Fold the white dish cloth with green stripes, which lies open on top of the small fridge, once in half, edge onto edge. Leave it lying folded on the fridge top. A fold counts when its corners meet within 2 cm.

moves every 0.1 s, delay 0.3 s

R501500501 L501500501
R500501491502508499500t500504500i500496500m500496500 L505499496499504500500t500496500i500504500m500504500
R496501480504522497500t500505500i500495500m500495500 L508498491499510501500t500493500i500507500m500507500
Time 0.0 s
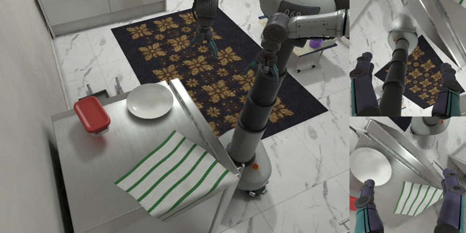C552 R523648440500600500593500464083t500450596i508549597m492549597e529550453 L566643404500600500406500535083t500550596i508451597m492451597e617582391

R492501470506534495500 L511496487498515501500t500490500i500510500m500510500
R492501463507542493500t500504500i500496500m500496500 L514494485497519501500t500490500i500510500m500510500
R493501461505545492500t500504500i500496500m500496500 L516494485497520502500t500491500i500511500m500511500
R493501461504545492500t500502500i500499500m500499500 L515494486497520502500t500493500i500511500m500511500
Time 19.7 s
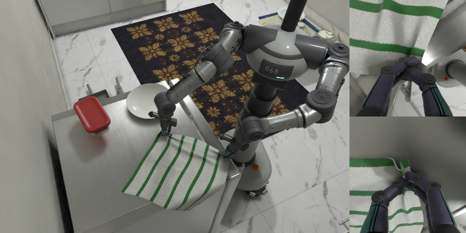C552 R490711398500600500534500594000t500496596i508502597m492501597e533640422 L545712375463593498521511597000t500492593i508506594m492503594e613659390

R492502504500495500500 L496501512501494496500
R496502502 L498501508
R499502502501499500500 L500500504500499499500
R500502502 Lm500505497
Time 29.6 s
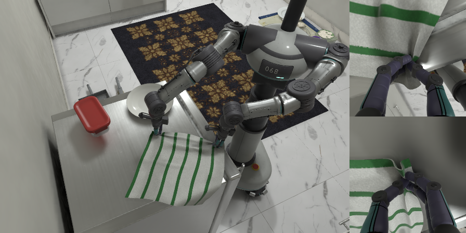C552 R483711398500600500520500598000t500496596i508502597m492501597e527643424 L538712386479597493507508599000t500503596i508499598m492495597e601657399

R495468506501497506500 L497467511505499506500t500493497m500505498
R495470506501497506500 L496468511505499506500
R496475506501498505500 L497474510504499506500t500492496
R498485504 L499485507
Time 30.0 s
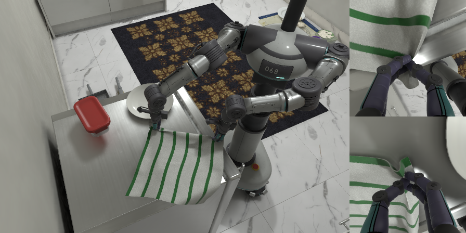C552 R482701399496600501517500598000t500497596i508502597m492498596e529638425 L537702388474596496505505600000t500504596i508499598m492496597e603653398

L500494504501500501500
hold
hold
hold
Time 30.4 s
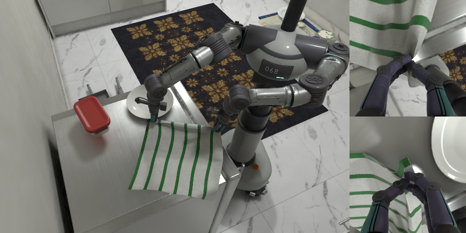C552 R480693401490600501515500599000t500497596i508502597m492498595e531632426 L536693391468595501504501600000t500504596i508499598m492496597e605648396

hold
L501501501
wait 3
R498488503500499503500 L500489505500500503500
R495476505501497506500 L497477510500500506500
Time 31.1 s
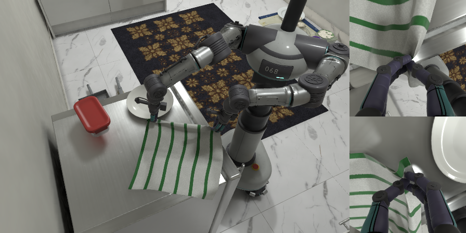C552 R480693401490600502515500599000t500497596i508502597m492498595e531632426 L535693391468595501504500600000t500504596i508499598m492496597e605648396

R494468507501496507500 L496468513500499508500
R492464508501496508500 L495464515501499509500
R491461508501496509500 L494461516501499510500
R491459508501497509500 L493460516501499511500
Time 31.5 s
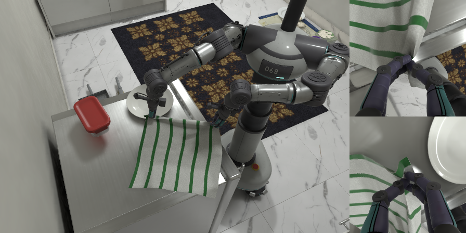C552 R478688401486599502513500599000t500497596i508502597m492498595e533629426 L534688393464593501504500600000t500504596i508499598m492496597e606646396

R492461508501497508500 L494461515500499510500
R493464507500496508500 L495464514500499508500
R493467507500496507500 L495467513500499507500
R493469506500497506500 L495470512500499507500
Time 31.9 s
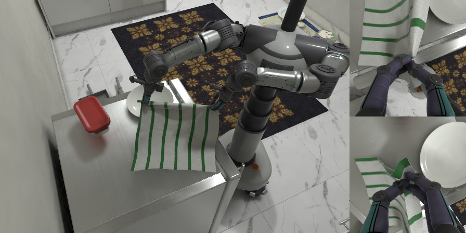C552 R474669404472596502507500600000t500497596i508502597m492498595e535622429 L531670399449586501502500600000t500504596i508499598m492496597e608638397

R494471506500497505500 L496471512500499506500
R495472506500497505500 L496472512500499506500t500491495m500507497
R495473506500498505500 L496474511500498505500t500489494i500510495m500508496
R495476506500498504500 L497476509500498505500t500488494m500509496
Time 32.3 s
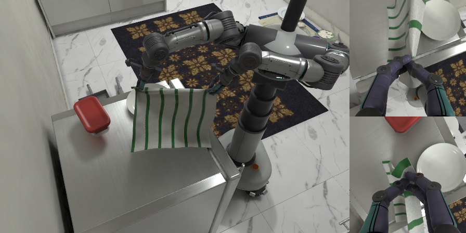C552 R470655406463593500502500600000t500497596i508502597m492498595e536617432 L528656404440580500500500600000t500504596i508499598m492496597e608632399

R496481505500498503500 L498481508500499504500t500488493i500511494m500510495
R498485504500499503500 L499485507500500503500t500492496i500505497m500506497
R500492503 L500492504t500494497i500504498m500505498
hold
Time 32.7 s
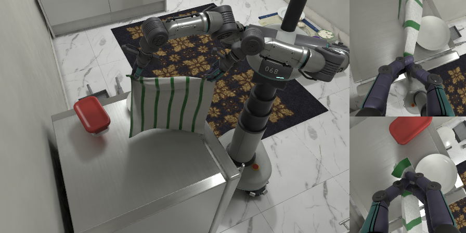C552 R468644408458591499498500600000t500497596i508502597m492498595e535615435 L526645408434575498498500600000t500502596i508502596m492496597e608627403

Li500504498
hold
hold
hold
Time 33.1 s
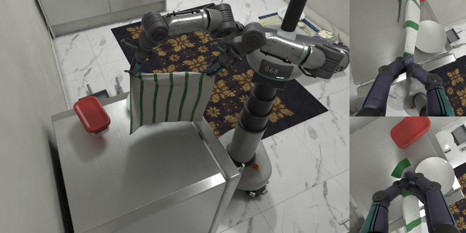C552 R467641408456590499498500600000t500497596i508502597m492498595e534614436 L525642409433574499498500600000t500502596i508502597m492495597e607625404

hold
hold
hold
hold
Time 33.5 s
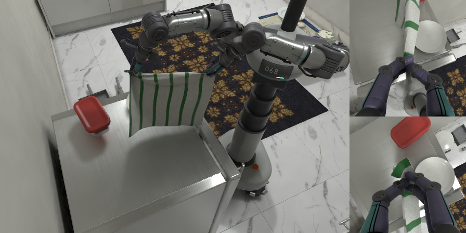C552 R467641408456590499498500600000t500497596i508502597m492498595e534614436 L525642409433574499498500600000t500502596i508502597m492495597e607625404

hold
hold
hold
hold
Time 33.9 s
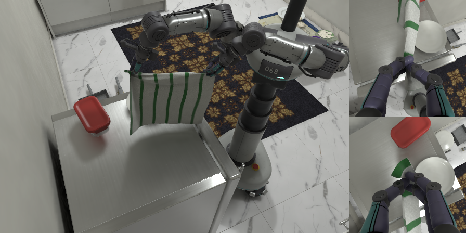C552 R467641408456590499498500600000t500497596i508502597m492498595e534614436 L525642409433574499498500600000t500502596i508502597m492495597e607625404

hold
hold
hold
hold
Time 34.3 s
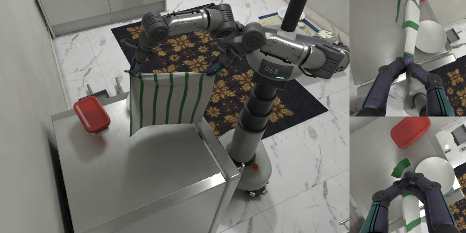C552 R467641408456590499498500600000t500497596i508502597m492498595e534614436 L525642409433574499498500600000t500502596i508502597m492495597e607625404

hold
hold
hold
hold
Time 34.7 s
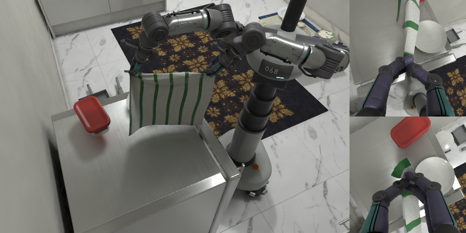C552 R467641408456590499498500600000t500497596i508502597m492498595e534614436 L525642409433574499498500600000t500502596i508502597m492495597e607625404

hold
hold
hold
hold
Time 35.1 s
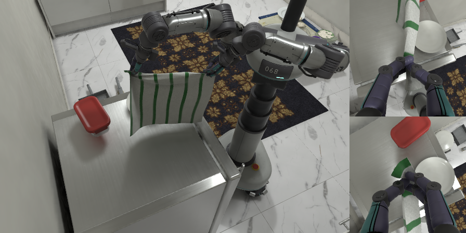C552 R467641408456590499498500600000t500497596i508502597m492498595e534614436 L525642409433574499498500600000t500502596i508502597m492495597e607625404

hold
hold
hold
hold
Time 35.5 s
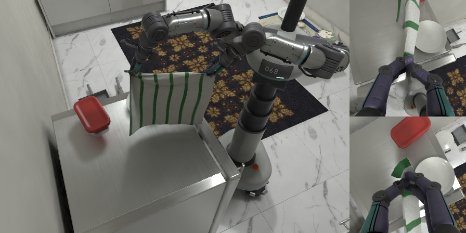C552 R467641408456590499498500600000t500497596i508502597m492498595e534614436 L525642409433574499498500600000t500502596i508502597m492495597e607625404

hold
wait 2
R502504492493500497500 L503503492495500497500
R504508482485500495500 L504506481489500494500
R505510476481500494500 L505508475486500493500
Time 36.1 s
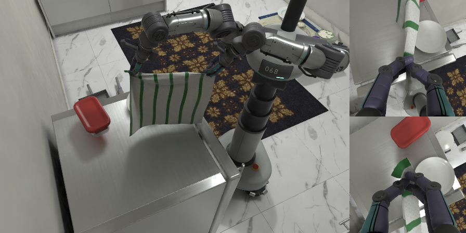C552 R467641408456590499498500600000t500497596i508502597m492498595e534614436 L525642409433574499498500600000t500502596i508502597m492495597e607625404

R506511474481500495500 L505509473486500493500
R505513472483499496500 L505511471487499494500
R504514471485499497500 L504513471488499496500
R504515472487499498500 L504515471489499498500
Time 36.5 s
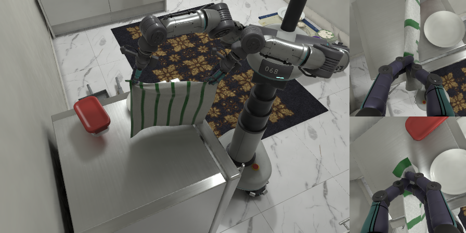C552 R469644400463591480499521598000t500497596i508502597m492498595e533614437 L527644400440579487499515599000t500502596i508502597m492495597e607625405

R504516473488499499500 L504516472490499498500
R503516475488500499500 L503516474489499498500
R502518476489500500500 L502517476489499498500
R501520477489500500500 L501519478489499498500
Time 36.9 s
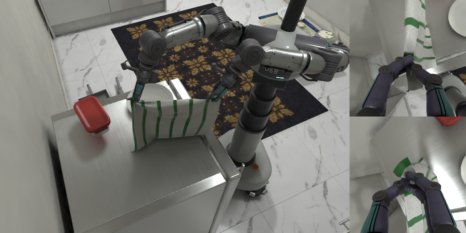C552 R470649388467587463499539592000t500497596i508502597m492498595e532617436 L528649388444579474499530595000t500502596i508502597m492495597e607627403

R501521478489500500500 L501521478488499498500
R501521480490500500500 L501522480488499498500
R501521482491500500500 L501520482489499499500
R501517486492500500500 L501517485491499499500
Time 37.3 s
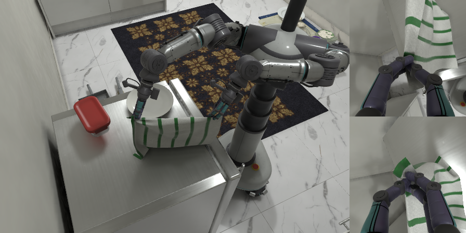C552 R471658375468579447499555583000t500499595i508502597m492497595e530621433 L529658376448575460499547588000t500502596i508502597m492495597e607631401

R501513490494500501500 L501513489493499499500
R501507496 L501507495
R502502500499500500500
R502500502
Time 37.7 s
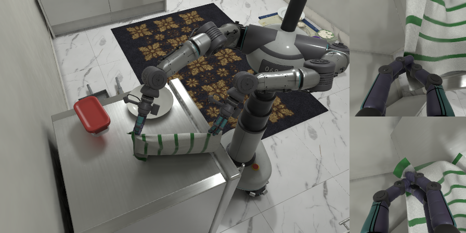C552 R471665367468572439499564576000t500499595i508502597m492497595e527627431 L529665368450570449499558581000t500502596i508502597m492495597e606635400

hold
R501500503
hold
hold
R502500504
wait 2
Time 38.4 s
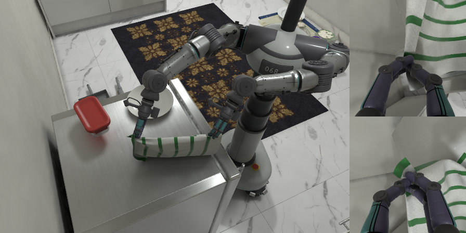C552 R471667366468571437499566575000t500499595i508502597m492497595e527628430 L529667366451569447499561579000t500502596i508502597m492495597e605636400

hold
R501489506499502499500 L502489505502501501500
R501477509497504498500e505494500 L502477509504502501500
R502469512497505497500 L502469511505502502500
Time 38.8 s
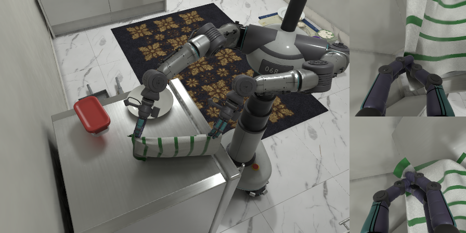C552 R471667366468571437499566575000t500499595i508502597m492497595e527627430 L529667366450569447499561579000t500502596i508502597m492495597e605636400

R503466514497506496500 L502467513506502502500
R502468516498506495500 L502469516507502503500
R501471519499505495500 L502471519508502503500
R501473523500504495500 L502473523509502504500
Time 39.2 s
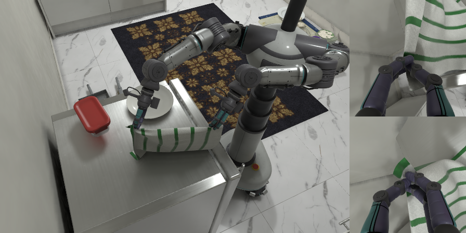C552 R471657369467570437506569573000t500499595i508502597m492497595e529623432 L529657369448570452499556583000t500502596i508502597m492495597e606632401

R502475527501504494500 L502476527509502504500
R502479530502504494500 L502480529509502504500
R501485531503504495500 L502484529510502504500
R501492529504503495500 L502491528510501503500
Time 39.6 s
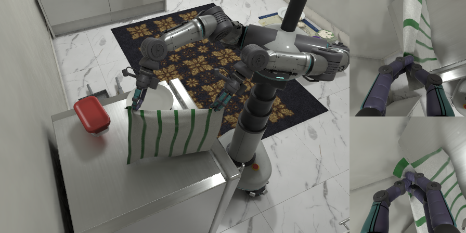C552 R471645377468572438516568571000t500499595i508502597m492497595e531617436 L529645378443573463499545589000t500502596i508502597m492495597e607627403

R502497527504503495500 L502497527509500502500
R502500527504503496500 L502501527509500501500
R501500528504503496500 L502502527510501501500
R501501527504503496500 L502502527510501501500
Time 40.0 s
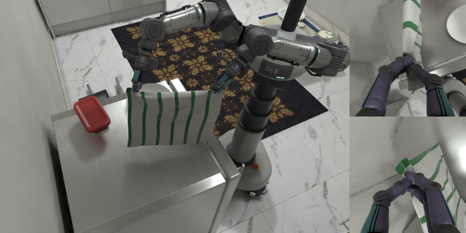C552 R471639389470577444525563573000t500499595i508502597m492497595e533611441 L529639390438574474499532595000t500502596i508502597m492495597e609624404

R501502526505503496500 L501502526509500501500
R501501524505502497500 L501502524508500501500
R501501522504502497500 L501501522507500500500
R501501518503502497500 L501501518506500500500
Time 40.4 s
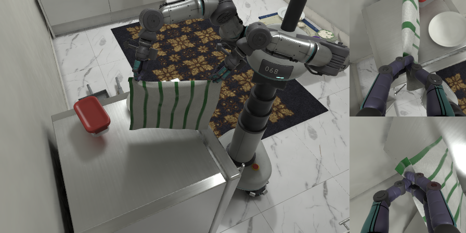C552 R471640401473582450532557576000t500499595i508502597m492497595e534607446 L529640401437576485499519598000t500502596i508502597m492495597e610623404

R501501515503501498500 L501501514505500501500
R501501509 L501501508
hold
hold
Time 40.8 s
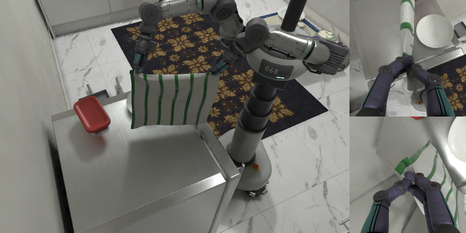C552 R471640409475586455537551578000t500499595i508502597m492497595e534606448 L529640409436577493499509600000t500502596i508502597m492495597e609622405

hold
hold
hold
R501500500
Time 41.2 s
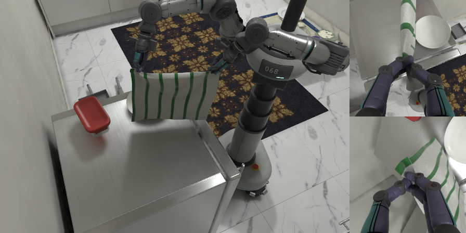C552 R471640410475587456537550578000t500499595i508502597m492497595e534605449 L529640410435576494499507600000t500502596i508502597m492495597e609622405

hold
hold
R501500501
hold
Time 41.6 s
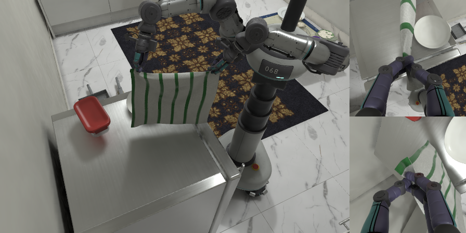C552 R471640410475587456537550578000t500499595i508502597m492497595e534605449 L529640410436576494499507600000t500502596i508502597m492495597e609622405

hold
hold
hold
hold
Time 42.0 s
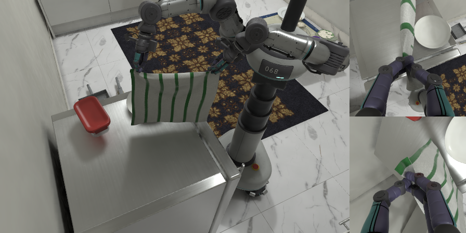C552 R471640410475587456537550578000t500499595i508502597m492497595e534606449 L529640410436576494499507600000t500502596i508502597m492495597e609622405

hold
hold
hold
hold
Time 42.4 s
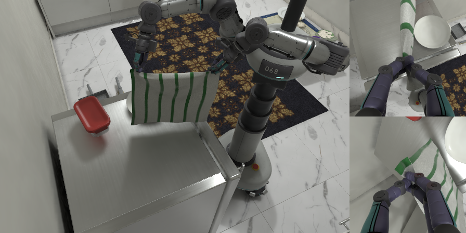C552 R471640410475587456537550578000t500499595i508502597m492497595e534606449 L529640410436576494499507600000t500502596i508502597m492495597e609622405

R500505494499500500500 L501504494497500498500
R500509486 L500509486495500495500
R499512480499499500500 L499512480493500495500
R499513478498499501500 L499513477492499495500
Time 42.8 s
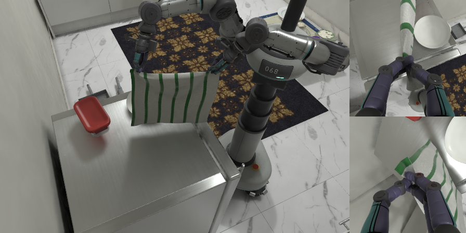C552 R471640409475586456537550578000t500499595i508502597m492497595e534606449 L529640410436576493499508600000t500502596i508502597m492495597e609622405

R500513476497499502500 L499512475491499496500
R501512474496498503500 L500511474490499497500
R501512472494497504500 L501512473490500498500
R501512472493497505500 L501512472490500498500
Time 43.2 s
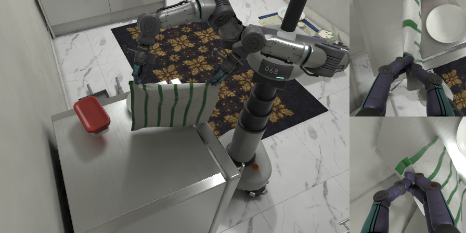C552 R470645401475586455536552578000t500499595i508502597m492497595e532609445 L528645402441580486499517599000t500502596i508502597m492495597e607624405

R501512473494498504500 L501512473490499498500
R502513475495498504500 L501513475490499498500
R501515477495498504500 L501514477490499499500
R501517477495499504500 L501516478490499499500
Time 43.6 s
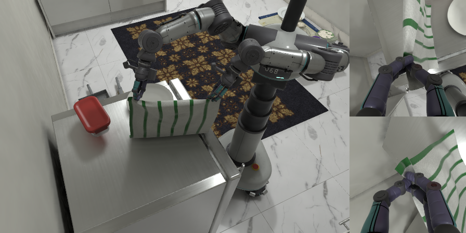C552 R470651387472580446530560574000t500499595i508502597m492497595e531613440 L528651388445579473500532595000t500502596i508502597m492495597e607627403

R501518478496499503500 L501518478489499498500
R501518479496499503500 L501519479490499498500
R501518482496500504500 L501518481491499499500
R502517484497500503500 L501516483491499499500
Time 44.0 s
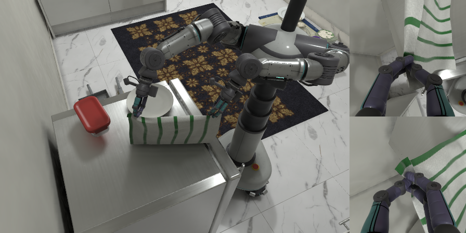C552 R470656378470575441525566571000t500499595i508502597m492497595e530618436 L528656378447576462499544590000t500502596i508502597m492495597e606630402

R502514487498499502500 L501513487493499499500
R501510491498499502500 L501510491495500499500
R501505496 L501506496497500500500
R502502500
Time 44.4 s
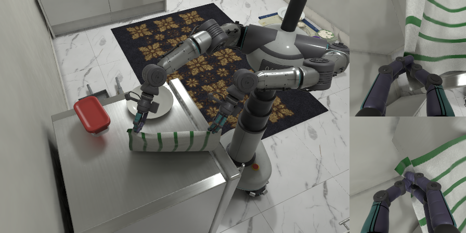C552 R470665368467570437521571567000t500500595i508502597m492497595e528625431 L528665368450571450499557582000t500502596i508502597m492495597e605634400

hold
hold
hold
hold
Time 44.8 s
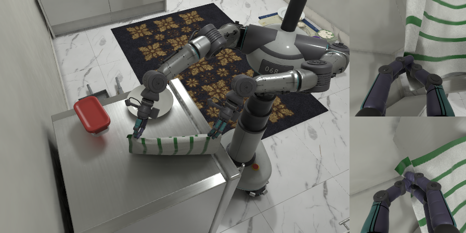C552 R470667365466569436520572566000t500500595i508502597m492497595e527628430 L528667366451569448499560580000t500502596i508502597m492495597e605636400

hold
R502499503
hold
R501500503
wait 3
R498511503501501502500 L498511503501501502500
R495523503503502504500 L494523505502501504500
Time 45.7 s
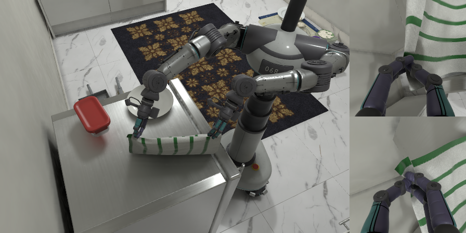C552 R470667365466569436520572566000t500500595i508502597m492497595e527628430 L528667366451569448499560580000t500502596i508502597m492495597e605636400

R492531503504502504500 L492530506502501504500
R491533504505501504500 L492532507503501504500
R493530507507499503500 L494531509507501504500
R496527511510497502500 L496528511510501503500
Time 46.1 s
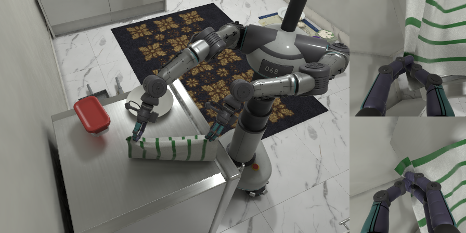C552 R468673366463569438519571568000t500500595i508502597m492497595e527630429 L526673367448569449498558581000t500502596i508502597m492495597e604639400

R500524517513496501500 L500524516513501502500
R502522522515496500500 L502522521516501501500
R503520524516496499500 L503520522515500500500
R502518524517496500500 L503518522513500500500
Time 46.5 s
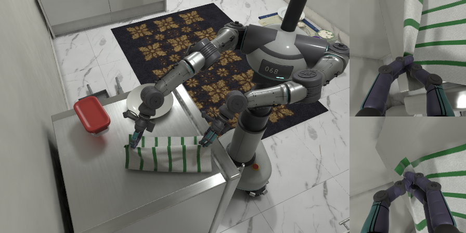C552 R465686368462575446514562577000t500500595i508502597m492497595e524639427 L523686370443571458497549587000t500502596i508502597m492495597e602646399

R502514523516495500500 L502516523511500500500
R502512523516495500500 L502514523510500500500
R501512523515495501500 L501512523509500500500
R501512522515495502500 L501511522508500499500
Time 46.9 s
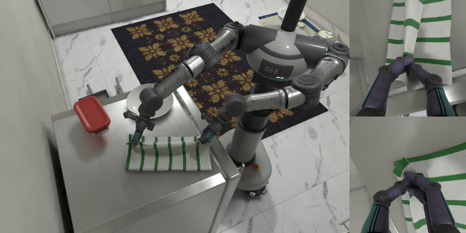C552 R465694378464586464509542590000t500500595i508502597m492497595e524641426 L523694379443578474497529596000t500502596i508502597m492495597e603651398

R501512521515495502500e504513496 L501512521506500499500
R501513520515495503500 L501513520504500498500
R502514518514496504500 L501514518503500498500
R502514515512497505500 L501514515502501498500
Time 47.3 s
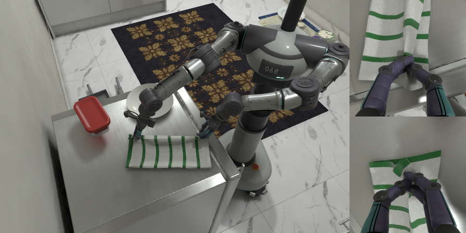C552 R465700387465592481501520598000t500500595i508502597m492497595e525643426 L523700389443581484497517598000t500502596i508502597m492495597e602653398

R502512508508498503500 L502513508
R501510502503499501500 L502511501
R501508499 L501508497
R502506498 L501506497
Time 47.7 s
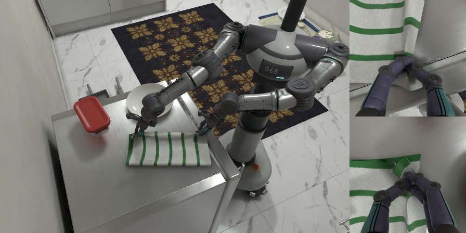C552 R465706393460591497495501600000t500500595i508502597m492497595e527647423 L523706395445583488498513599000t500502596i508502597m492495597e601656400

L502504499
hold
hold
R501497503 L501496500
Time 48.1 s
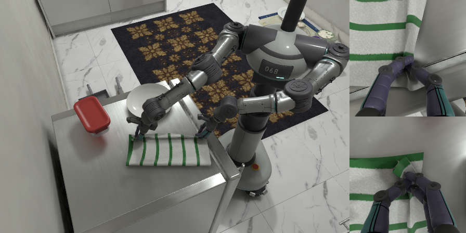C552 R465709392460591498494500600000t500500594i508502597m492497595e526651423 L523709394445583488498513599000t500502596i508502597m492495597e600659401

R500495503 L501492499
R500496503 L502489497499500500500
R500498504 L502487494498500501500
R500500504 L500485489495500502500
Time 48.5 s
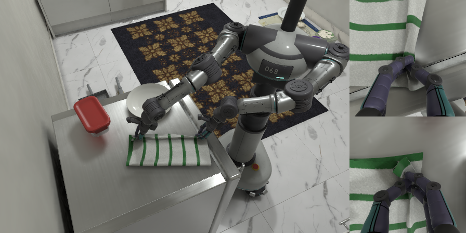C552 R465709392460591498494500600000t500500594i508502597m492497595e526651423 L523709393445583488498513599000t500502596i508502597m492495597e600659400

R500502504 L500485484492499503500
R500502504 L500486483492499504500
R500502504 L501488485493500504500
L501493492t500492496i500505497m500507497
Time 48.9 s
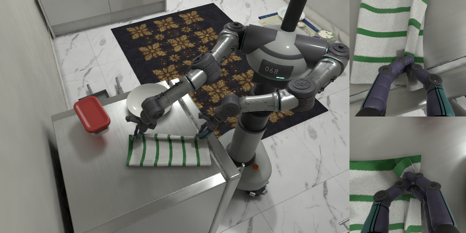C552 R464708392460591498495500600000t500500594i508502597m492497595e526651423 L522703390444582485498516599000t500502596i508502597m492495597e601656400

Rt500510494 Lt500491495i500506496m500508496
L502500501t500489494i500507496m500510495
Lt500488493i500508496m500511495
L502501503t500486492i500509495m500512494
